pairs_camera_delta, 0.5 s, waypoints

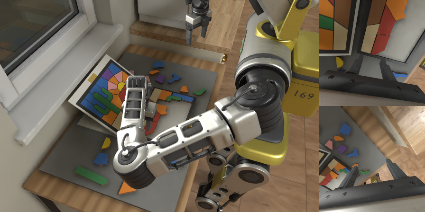R 162 -300 1119, 0 67 75, 76 -48 43, 81. L -68 74 942, 0 66 75, 96 21 -19, 48. Base. Camera 839, 0 -66 -75

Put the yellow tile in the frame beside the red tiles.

L: position x=-86 y=+54 z=-36 rotation rx=-0.4 ry=-2.1 rz=-2.4 grip=-8 | base forward=+0 left=+0 turn_left=+0.0
